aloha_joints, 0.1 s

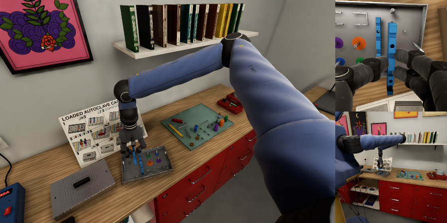R joints 101 32 -112 113 -69 2 90, 681 -99 115, 0 4 -100, 17 98 4, 4, tips 0 -14 177, 15 13 178, -15 13 178. Torso joints 784. Base. Camera 137 -42 755, 73 -34 -59, -42 -91 0
[1.761, 0.556, -1.953, 1.980, -1.208, 0.037, 1.575, 0.03, 0.000, -0.014, 0.177, 0.015, 0.013, 0.178, -0.015, 0.013, 0.178, 0.784, 0.000, 0.000, 0.000]

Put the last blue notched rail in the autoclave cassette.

[1.721, 0.501, -1.949, 1.951, -1.197, 0.012, 1.572, 0.00, 0.000, 0.002, 0.170, 0.015, 0.001, 0.173, -0.015, 0.002, 0.173, 0.784, 0.000, 0.000, 0.001]
